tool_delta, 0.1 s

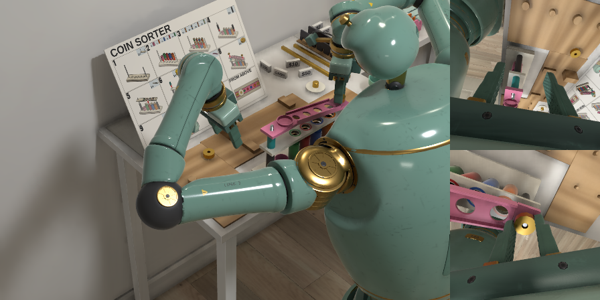R 278 1089 1506, 1 100 -2, 29 2 96, 27. L 0 1030 1275, 26 94 22, -65 0 76, 55. Base. Camera 1241, 0 64 76, 100 0 0

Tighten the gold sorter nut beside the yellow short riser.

R500500499499500540497 L500500500 B500500500
